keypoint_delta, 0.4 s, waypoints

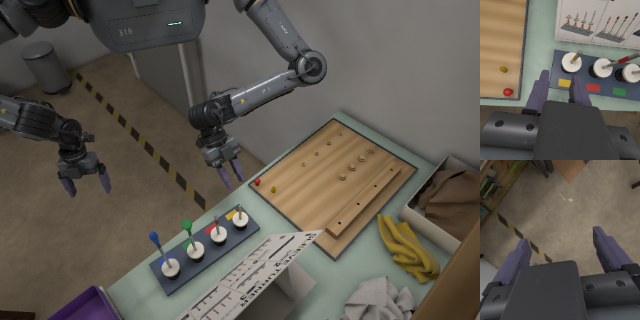R -474 764 521, 3 97 -25, -99 0 -12, 94. L -31 722 515, 37 79 -49, -80 0 -60, 33. Base. Camera 1632, -2 77 64, 100 2 0

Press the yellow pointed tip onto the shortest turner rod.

R500500500 L602575595504501502497501498 B500500500
